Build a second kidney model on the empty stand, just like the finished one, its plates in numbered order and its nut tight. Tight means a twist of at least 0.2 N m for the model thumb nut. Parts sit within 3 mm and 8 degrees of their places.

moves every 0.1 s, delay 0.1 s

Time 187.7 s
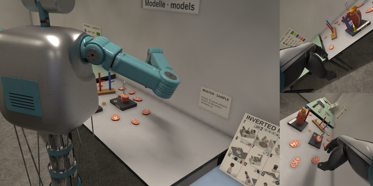C524 R509626561500600501464499593050t515514625i521579625m504579625e529590469 L320631610500600501428500431066t515494624i521413626m504413625e280592527

B457444500
B457445500
B457445500
B458446500
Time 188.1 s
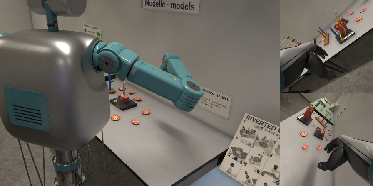C524 R525626534500600501464499593050t515514625i521579625m504579625e546590442 L337631583500600501428500431066t515494624i521413626m504413625e297592500

B459447501
B461450501
B463452500
B465455500
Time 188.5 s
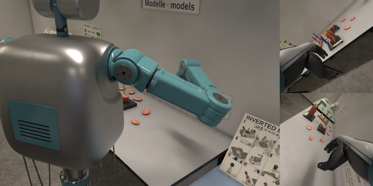C524 R541626510500600501464499593050t515514625i521579625m504579625e561590418 L353631558500600501428500431066t515494624i521413626m504413625e312592476

B467458500
B470462500
B474466500
B477471500
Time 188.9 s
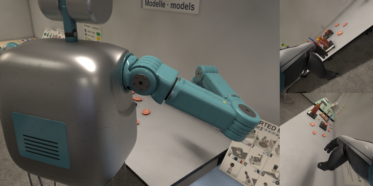C524 R553626491500600501464499593050t515514625i521579625m504579625e573590399 L365631540500600501428500431066t515494624i521413626m504413625e324592457

B481476500
B485481500
B489486500
B493491500
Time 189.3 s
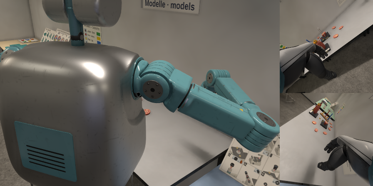C524 R559626481500600501464499593050t515514625i521579625m504579625e579590390 L371631530500600501428500431066t515494624i521413626m504413625e330592448

B497496500
hold
hold
R504503496500503500500
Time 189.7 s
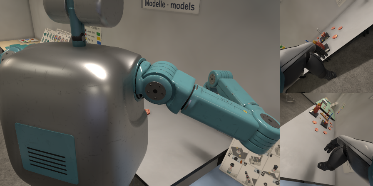C524 R559626481500600501464499593050t515514625i521579625m504579625e580590389 L371631529500600501428500431066t515494624i521413626m504413625e331592447

R509506491500506500500
R514508485500509500500
R517511482500512500500
R520513477500515500500e490500470
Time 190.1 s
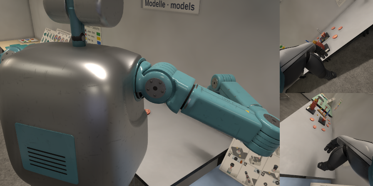C524 R565629475500600501476499597050t515514625i521579625m504579625e579587380 L371631529500600501428500431066t515494624i521413626m504413625e331592447

R523515474500516500500
R525516473500517500500
R526516474500517500500
R525516474499518500500
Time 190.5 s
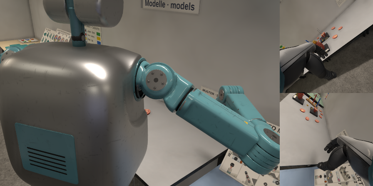C524 R575636464500600502500498600050t515514625i521579625m504579625e571593368 L371631529500600501428500431066t515494624i521413626m504413625e331592447

R525516473499518500500
R524516473499517500500
R523517473499517500500
R524517474500517500500
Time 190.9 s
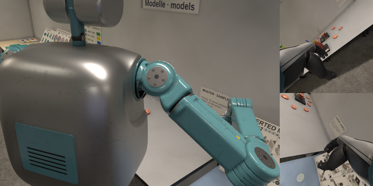C524 R585643453499600501526499597050t515514625i521579625m504579625e561598359 L371631529500600501428500431066t515494624i521413626m504413625e331592447

R525517476500517500500
R525517475499518500500
R525516474499518499500
R524515474500517499500
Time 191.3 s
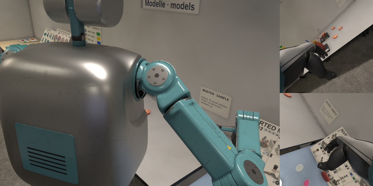C524 R596650442500600501550499587050t515514625i521579625m504579625e553602355 L371631529500600501428500431066t515494624i521413626m504413625e331592447

R524515474500517500500
R525516474500517500500
R525516474500517500500
R522514477500515500500
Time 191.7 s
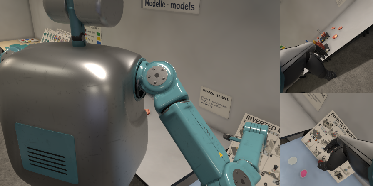C524 R607656431499600502570499572050t515514625i521579625m504579625e548606354 L371631529500600501428500431066t515494624i521413626m504413625e331592447

R518511481499512500500
R513508487499508499500
R509505491500506499500
R505502495
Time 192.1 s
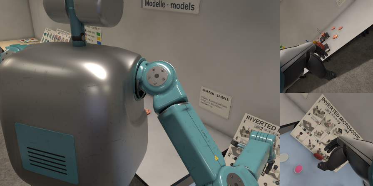C524 R613660424500600501579499561050t515514625i521579625m504579625e546608355 L371631529500600501428500431066t515494624i521413626m504413625e331592447

R502501498500501500500
R500500500
hold
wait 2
R504506501501500499500t500501500i500499500m500499500
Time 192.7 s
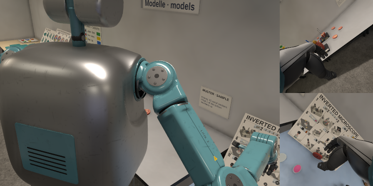C524 R613660424500600501580499561050t515514625i521579625m504579625e545608355 L371631529500600501428500431066t515494624i521413626m504413625e331592447

R508513502502500497500t500503500i500497500m500497500
R512521503503499495500t500505500i500498500m500499500
R514526504505499494500t501509499i500496499m500498499
R516530505506499493500t500504500i500496500m500496500
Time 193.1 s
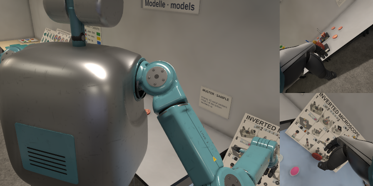C524 R617667425505600505579493561044t515518625i521577625m504578625e545611358 L371631529500600501428500431066t515494624i521413626m504413625e331592447

R516530506505500493500t500502500i500497500m500498500
R514525505504500494500i500499500
R511519503504499495500
R507512501503499496500t500504500i500497500m500498500
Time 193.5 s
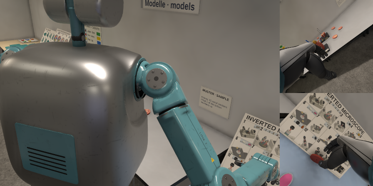C524 R624678427513598512577482561038t515521624i521574625m504575625e546615363 L371631529500600501428500431066t515494624i521413626m504413625e331592447

R504506501t500501500i500499500
Rt500501500m500499500
Rt500505499i500497500m500498500
R500501500t500501500i500500501m500500501
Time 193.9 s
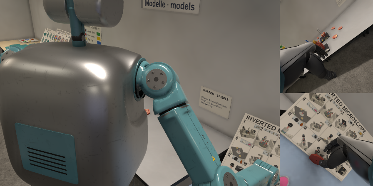C524 R625680428516598514576479561035t515523624i521572625m504573625e546615364 L371631529500600501428500431066t515494624i521413626m504413625e331592447

Rt500504499i500498500m500499500
R500500500t500497500i500501500m500499500
R501500500t500501501i500496500m500496500
R502504501499500501500t500499500i500499500m500499500
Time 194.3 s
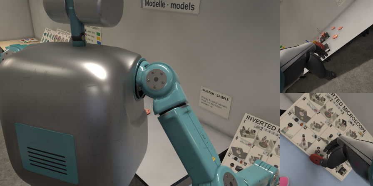C524 R626681428516598514576479561031t515525624i521570625m504571625e547615364 L371631529500600501428500431066t515494624i521413626m504413625e331592447

R504508503498500502500t500505499i500496499m500499499
R506510505498500503500t500501500i500499500m500499500
R506510504498499503500t500504500i500497500m500498500
R505509503498499502500t500506499i500495499m500497500
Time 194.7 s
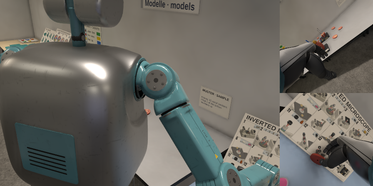C524 R628684429512599511577483562026t515527624i521567625m504570625e551615367 L371631529500600501428500431066t515494624i521413626m504413625e331592447

R503508502499500502500t500499500i500499500m500499500
R501508502i500502500m500499500
R500510502i500503501
R501510501m500499500
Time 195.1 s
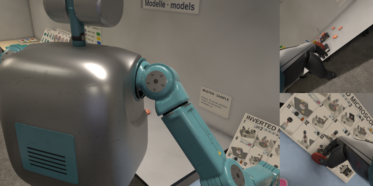C524 R628688430510599510577485562025t515527624i521567625m504567625e553615370 L371631529500600501428500431066t515494624i521413626m504413625e331592447

R501508500
R501506501
R500504501
R500502500
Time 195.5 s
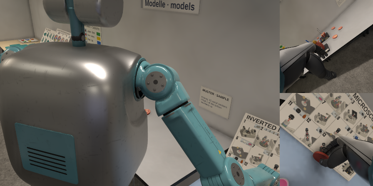C524 R629691430511599510577485562025t515527624i521567626m504566625e553615372 L371631529500600501428500431066t515494624i521413626m504413625e331592447

Rm500502501
R500501500499500500500
hold
hold
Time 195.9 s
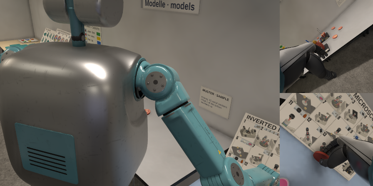C524 R628691430511599510577485562026t515527624i521567626m504567625e553615372 L371631529500600501428500431066t515494624i521413626m504413625e331592447

hold
Rt500502500i500496500m500498500
Rt500504500i500494500m500495500
Ri500494500m500495500
Rt500504501i500494500m500495500
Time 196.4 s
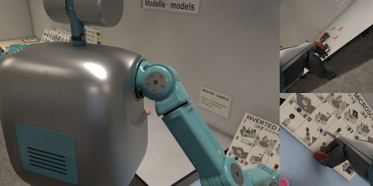C524 R629691430511599510577486562018t515530624i521562626m504563625e553616372 L371631529500600501428500431066t515494624i521413626m504413625e331592447

Ri500494500m500495500
Rt500504500i500494500m500495500
Rt500506500i500493500m500494500
Rt500506500i500493500m500494500
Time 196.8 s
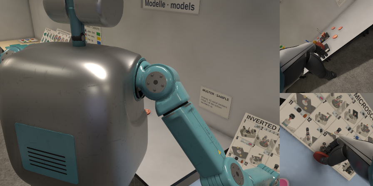C524 R629691430511599510577486562008t516534625i521556626m504557626e553615372 L371631529500600501428500431066t515494624i521413626m504413625e331592447

Rt500501499i500498499m500494499
Rt500505498i500495498m500499499
Rt501512496i499493497m500499498
Rt501518494i499493496m500498498
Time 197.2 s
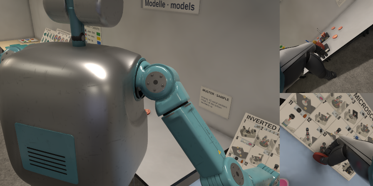C524 R629691430511599510577486562006t515532625i521551626m504555625e553615372 L371631529500600501428500431066t515494624i521413626m504413625e331592447

Rt502518494i499494497
hold
Rt503515495i500491496
hold
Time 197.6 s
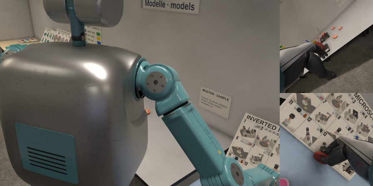C524 R628691430511599510577486562004t515535624i521554626m504556625e553615372 L371631529500600501428500431066t515494624i521413626m504413625e331592447

hold
R500499499
R499497499
R499495499
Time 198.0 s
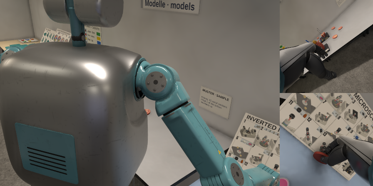C524 R628691430511599510577486562004t515535624i522554626m504556625e553615372 L371631529500600501428500431066t515494624i521413626m504413625e331592447

R498494499
R498493498
R497492498
R497491498
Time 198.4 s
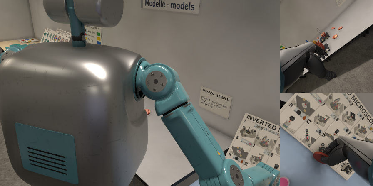C524 R627688429511599510577486562004t515535624i522554626m504556625e552615369 L371631529500600501428500431066t515494624i521413626m504413625e331592447

R498490499
hold
R500498500
hold
